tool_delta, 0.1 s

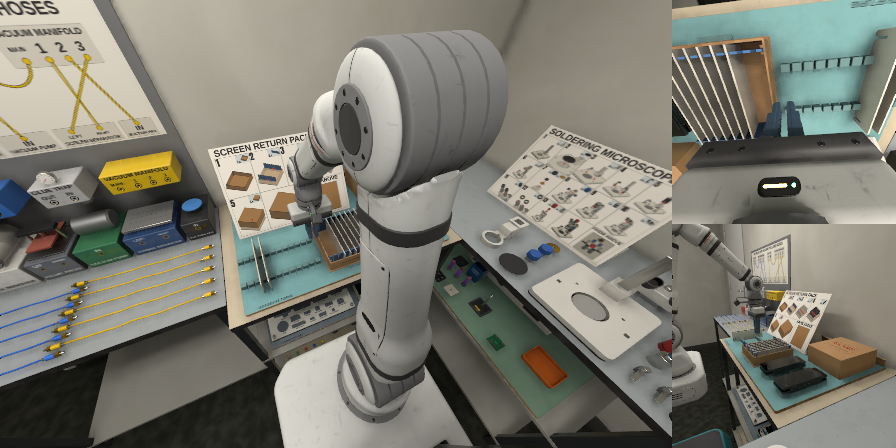R -70 511 447, 0 100 0, -92 0 -39, 8. Base. Head -23 46. Camera 612, 0 72 69, 100 0 0

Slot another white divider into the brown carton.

R500553500499500500501 B500500500
